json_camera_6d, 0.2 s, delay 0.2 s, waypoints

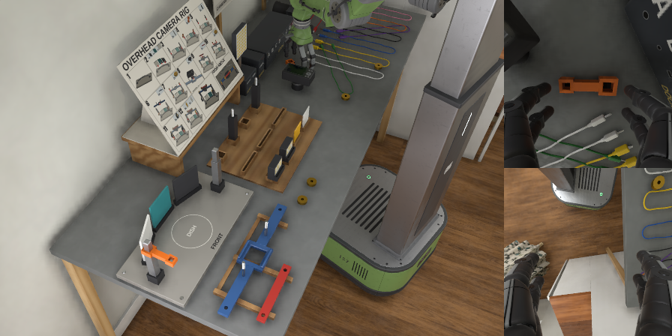R 717 -526 1772, 0 68 73, -84 -40 37, 126, tips 18 -74 147, 18 74 147, -18 74 147, -18 -74 147. L 174 -402 1885, 0 68 73, -48 -64 60, 98, tips 18 56 147, 18 -58 147, -18 -58 147, -18 58 147. Base. Camera 1133, 0 -68 -73
{"right": {"position": [0.717, -0.526, 1.772], "rotation": [-0.545, 0.613, -0.572, -0.838, -0.400, 0.370], "gripper": 0.126, "thumb": [0.018, -0.074, 0.147], "index": [0.018, 0.074, 0.147], "middle": [-0.018, 0.074, 0.147], "ring": [-0.018, -0.074, 0.147]}, "left": {"position": [0.174, -0.402, 1.885], "rotation": [-0.880, 0.346, -0.326, -0.475, -0.643, 0.600], "gripper": 0.098, "thumb": [0.018, 0.056, 0.147], "index": [0.018, -0.058, 0.147], "middle": [-0.018, -0.058, 0.147], "ring": [-0.018, 0.058, 0.147]}, "base": [0.000, 0.000, 0.000]}

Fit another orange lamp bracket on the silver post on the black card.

{"right": {"position": [0.717, -0.527, 1.772], "rotation": [-0.538, 0.620, -0.571, -0.843, -0.397, 0.364], "gripper": 0.126, "thumb": [0.018, -0.074, 0.147], "index": [0.018, 0.074, 0.147], "middle": [-0.018, 0.074, 0.147], "ring": [-0.018, -0.074, 0.147]}, "left": {"position": [0.174, -0.392, 1.896], "rotation": [-0.872, 0.357, -0.333, -0.489, -0.642, 0.591], "gripper": 0.075, "thumb": [0.018, 0.051, 0.147], "index": [0.018, -0.046, 0.147], "middle": [-0.018, -0.039, 0.147], "ring": [-0.018, 0.040, 0.147]}, "base": [0.000, -0.001, 0.000]}
